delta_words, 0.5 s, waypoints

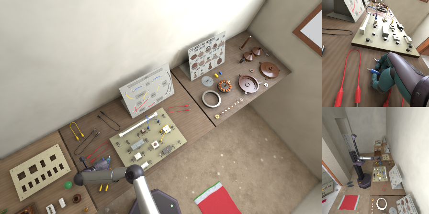R -289 1321 147, -12 93 35, 94 0 34, 8, tips 17 31 106, 18 63 108, 6 44 74, -10 40 66, -21 39 59. Base. Camera 1323, 8 91 40, 100 -9 0

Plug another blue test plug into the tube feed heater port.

R left 1 down 2 near 1 tipaway 4 ccw 2 tipleft 1 open 1t500499500i500501500m500500500r500500499l500500499 B500500500
